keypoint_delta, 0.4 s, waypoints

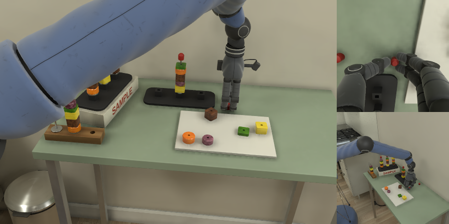R 212 654 1038, -1 100 -4, -11 -4 -99, 11, tips 0 -17 174, 15 17 177, -15 17 176. Base. Camera 674, 1 56 83, 100 -1 0

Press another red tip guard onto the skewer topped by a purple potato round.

R499479499499500489502500511t500516494i500486495m500487496 B500500500
